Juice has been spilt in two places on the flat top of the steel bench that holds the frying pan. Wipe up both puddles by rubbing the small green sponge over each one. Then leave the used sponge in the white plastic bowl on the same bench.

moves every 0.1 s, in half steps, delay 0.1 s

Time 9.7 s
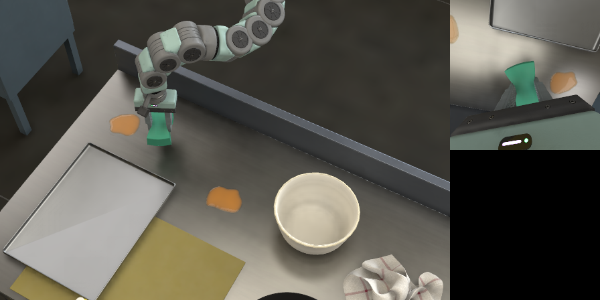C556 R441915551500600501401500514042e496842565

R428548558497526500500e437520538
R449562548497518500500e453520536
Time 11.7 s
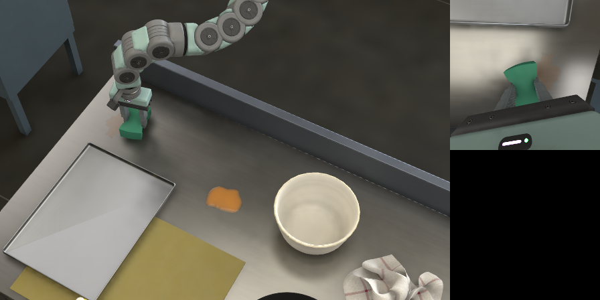C556 R429927560500600500403499524042e482848573

R455506497
R441506512
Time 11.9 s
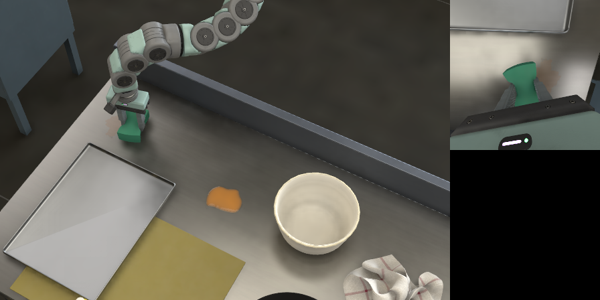C556 R424927559500600501403500524042e477847574

R436504516
R438504517
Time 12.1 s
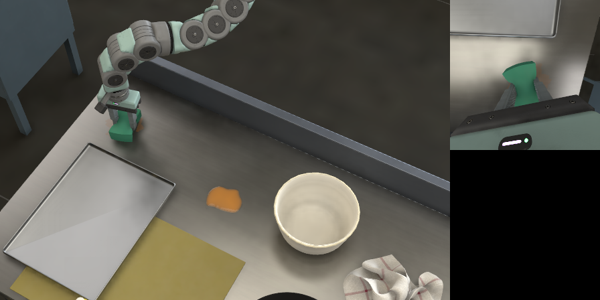C556 R418927561501600501403500524042e469847577

R441498517
R453476516
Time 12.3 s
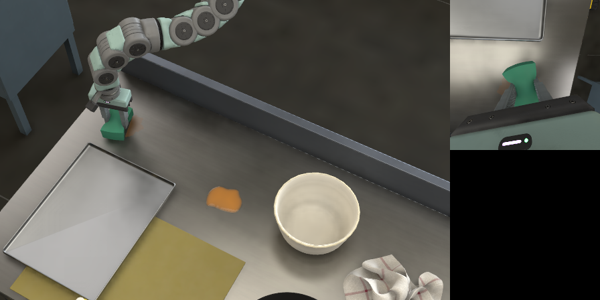C556 R411927563501600501403500524042e462845581

R470452510
R483442503
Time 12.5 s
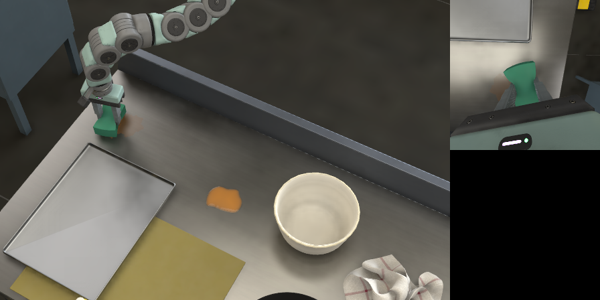C556 R408921564500600500403500524042e460843581

R493450501
R499472499
